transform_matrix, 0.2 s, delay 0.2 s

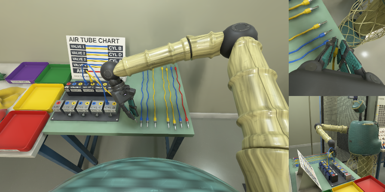R 490 68 897, -37 -37 -85, -70 72 -1, 13. Camera 128 1 1453, 65 1 -76, 2 -100 0
matrix: -0.613 -0.698 -0.371 0.490 -0.592 0.716 -0.369 0.068 0.523 -0.006 -0.852 0.897; gripper: 0.013

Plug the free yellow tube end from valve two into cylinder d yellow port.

matrix: -0.762 -0.587 -0.273 0.497 -0.550 0.810 -0.204 0.074 0.341 -0.006 -0.940 0.928; gripper: 0.000
